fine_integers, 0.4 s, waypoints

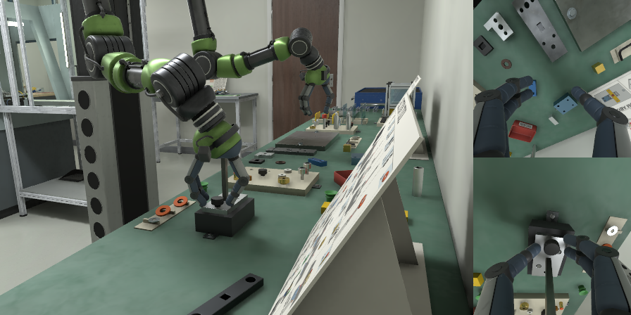R 577 -334 69, -10 6 -99, -90 -42 7, 35, tips 0 -26 145, 12 26 147, -12 26 147. L 501 348 165, 0 0 -100, 50 87 0, 60, tips 0 39 146, 12 -38 146, -12 -38 146. Base. Camera 1011 -900 313, -55 81 -23, 83 56 -3
57741,-33426,6882,26406,-16904,-1895,3502,0,-2637,14531,1152,2562,14668,-1151,2590,14682,50116,34833,16550,8055,30359,40,5992,0,3935,14574,1151,-3768,14637,-1152,-3766,14638,0,0,0

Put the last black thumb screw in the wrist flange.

57907,-33315,7682,29087,-11393,-1856,3507,0,-2625,14533,1152,2531,14666,-1151,2631,14707,50142,34785,16537,8081,30373,35,6024,0,3866,14535,1151,-3800,14641,-1151,-3799,14641,0,0,0
